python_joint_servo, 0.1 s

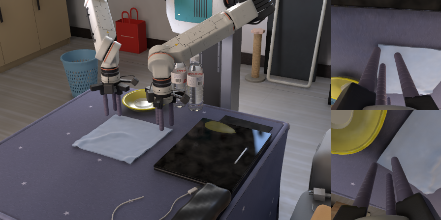R joints 103 9 52 65 97 77 -151, 712 -39 702, 0 -1 -100, 8 100 -1, 40. L joints 101 28 59 74 -50 -80 -12, 712 182 702, 0 0 -100, 96 26 0, 40. Torso joints 581. Camera 1870 901 1460, -76 -46 -46, -51 86 -4
right.servo_j([1.793, 0.159, 0.913, 1.142, 1.687, 1.335, -2.638])
right.gripper.move(0.040)
left.servo_j([1.757, 0.495, 1.028, 1.297, -0.878, -1.401, -0.205])
left.gripper.move(0.040)
torso.move(0.581)

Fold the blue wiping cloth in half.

right.servo_j([1.767, 0.154, 0.911, 1.137, 1.679, 1.308, -2.619])
left.servo_j([1.723, 0.494, 1.038, 1.289, -0.907, -1.383, -0.208])
